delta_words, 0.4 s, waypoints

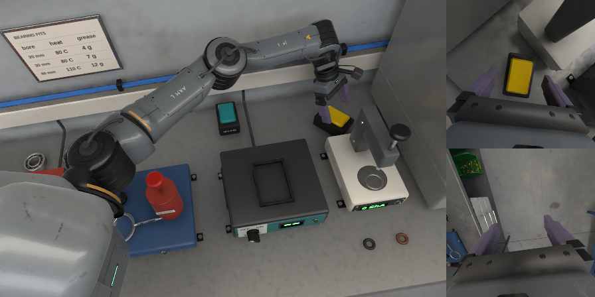R 46 536 -287, 13 99 4, 14 3 -99, 94. L 283 850 677, 31 91 -29, -68 0 -74, 94. Base. Camera 1818, -7 84 54, 100 8 0

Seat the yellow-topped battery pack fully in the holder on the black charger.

R right 0 L right 3 down 20 near 3 tipaway 0 B500500500
